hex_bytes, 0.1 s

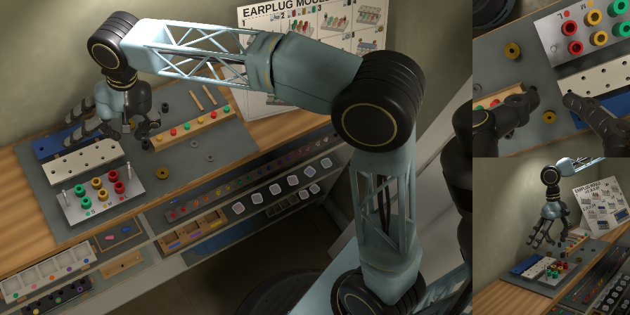R -124 979 611, 0 100 -6, -99 0 -12, 26, tips 0 -26 176, 30 124 157, 0 24 178, -30 125 157. Camera 1108, 11 86 50, 99 -12 0

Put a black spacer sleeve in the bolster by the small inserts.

75A78D8267EF7DE792D33800800800800800800800800800800800800
